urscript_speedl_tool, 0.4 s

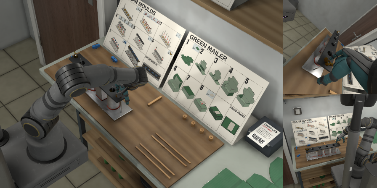R -65 1214 1186, 1 100 0, -52 0 86, 45, tips 13 0 105, 12 79 106, 5 37 62. Base. Camera 1349, 1 71 70, 100 -1 0

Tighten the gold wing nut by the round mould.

speedl(in_tool([-0.032, -0.027, 0.001, 0.00, 0.00, 0.00]), a=5)
rq_move(110)
set_thumb([0.000, 0.000, 0.000])
set_index([0.000, 0.000, 0.000])
set_middle([0.000, 0.000, 0.000])
set_base([0.000, 0.000, 0.000])
